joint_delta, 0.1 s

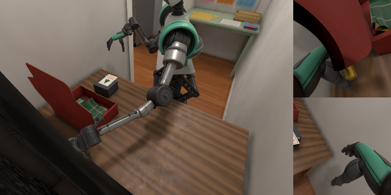R joints 29 13 -33 134 2 -105 31, 435 -55 184, 14 1 -99, 98 13 14, 90, tips 15 -6 125, 21 99 126, 3 99 125, -12 100 121, -28 100 105. L joints 25 54 18 51 67 -65 -55, 471 675 40, 5 9 -100, -99 15 -4, 96, tips 15 10 124, 21 -104 124, 3 -105 126, -12 -105 122, -28 -103 103. Torso joints 260. Base. Camera 166 945 694, 2 -71 -70, -100 -6 4

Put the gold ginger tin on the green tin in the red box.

R500500500500500500500499t500499500i500499500m500500500r500500500l500501500 L504493497484500511485500t500500500i500500500m500500500r500500500l500500500 B500500500
